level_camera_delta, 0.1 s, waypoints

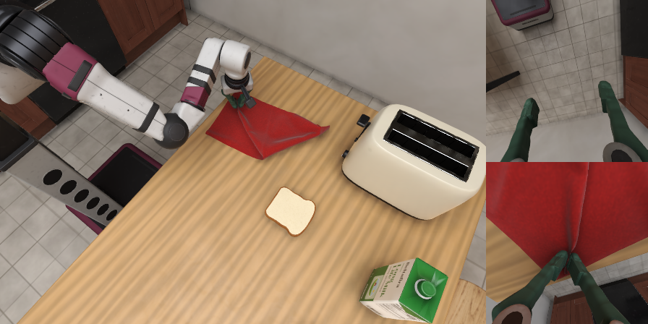R -26 711 572, -2 99 11, -98 0 -21, 1. L -440 635 1056, 0 100 0, -82 0 58, 100. Camera 730, -1 89 45, 100 1 0

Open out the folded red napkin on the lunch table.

R502463490499502500499 L500500500
